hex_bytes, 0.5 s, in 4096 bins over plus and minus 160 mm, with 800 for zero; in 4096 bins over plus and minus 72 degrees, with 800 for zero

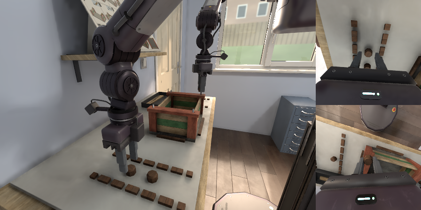R 201 170 680, 0 100 0, 1 0 -100, 26. L -84 272 316, 0 100 -1, 37 0 93, 40. Camera 323, -1 34 94, 100 3 0

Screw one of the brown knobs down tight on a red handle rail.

7EE80A832800800800FFF800800800800800800A38
